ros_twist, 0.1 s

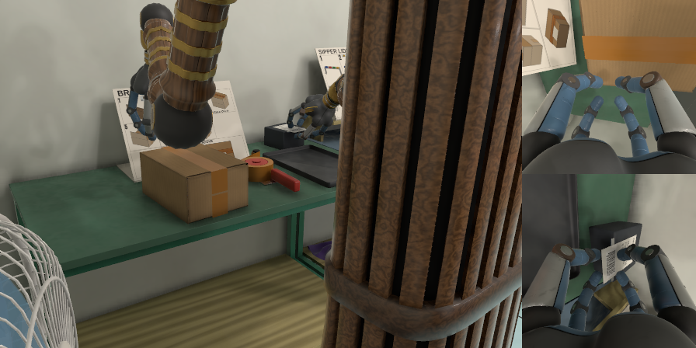R 789 -559 880, 74 6 -67, 53 -67 52, 48, tips 0 -34 179, 34 0 179, 0 34 179, -34 0 179. L 664 92 996, 14 0 -99, -70 -71 -10, 39, tips 0 29 179, 29 0 179, 0 -30 179, -29 0 179. Base. Camera -439 622 1296, 73 -59 -33, -63 -78 1

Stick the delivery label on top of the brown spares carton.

right_twist: {linear: {x: 0.000, y: 0.000, z: 0.000}, angular: {x: 0.00, y: 0.00, z: 0.00}}
right_gripper: {position: 0.043}
right_thumb: {thumb_x: 0.000, thumb_y: 0.034, thumb_z: 0.000}
right_index: {index_x: -0.049, index_y: 0.000, index_z: 0.000}
right_middle: {middle_x: 0.000, middle_y: -0.049, middle_z: 0.000}
right_ring: {ring_x: 0.049, ring_y: 0.000, ring_z: 0.000}
left_twist: {linear: {x: 0.000, y: 0.000, z: 0.000}, angular: {x: 0.00, y: 0.00, z: 0.00}}
left_gripper: {position: 0.040}
left_thumb: {thumb_x: 0.000, thumb_y: 0.000, thumb_z: 0.000}
left_index: {index_x: 0.000, index_y: 0.000, index_z: 0.000}
left_middle: {middle_x: 0.000, middle_y: 0.000, middle_z: 0.000}
left_ring: {ring_x: 0.000, ring_y: 0.000, ring_z: 0.000}
cmd_vel: {linear: {x: 0.000, y: 0.000}, angular: {z: 0.00}}
